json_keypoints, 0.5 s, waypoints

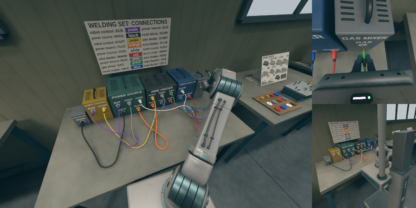R 644 -493 132, 49 -15 -86, 5 -98 20, 15. Base. Camera 4 126 681, 71 -21 -67, -29 -96 0
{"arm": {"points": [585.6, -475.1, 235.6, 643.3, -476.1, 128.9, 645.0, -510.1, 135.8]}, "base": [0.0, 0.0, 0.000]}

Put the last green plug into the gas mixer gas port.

{"arm": {"points": [610.8, -473.9, 235.7, 669.3, -481.6, 130.7, 670.5, -501.4, 134.8]}, "base": [0.0, 0.0, -0.001]}
